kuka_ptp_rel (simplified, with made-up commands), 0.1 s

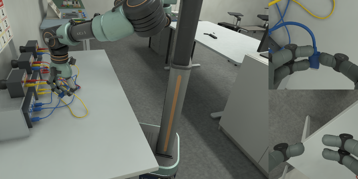R joints -14 12 124 12 -105 -75, 350 -271 168, 8 1 -100, 14 99 2, 24, tips 0 -21 129, 12 20 130, -12 20 131. L joints -23 63 104 58 -68 0, 358 480 153, 9 -1 -100, -97 22 -9, 9, tips 0 16 130, 12 -7 131, -12 -12 130. Torso joints 887. Base. Camera -32 1042 580, 15 -83 -53, -98 -20 5

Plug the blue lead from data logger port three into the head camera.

R: GRIP(24.1)
L: PTP_REL {A1 -0.90, A2 1.36, A3 0.73, A4 0.31, A5 3.00, A6 -5.14}
L: GRIP(0.0)
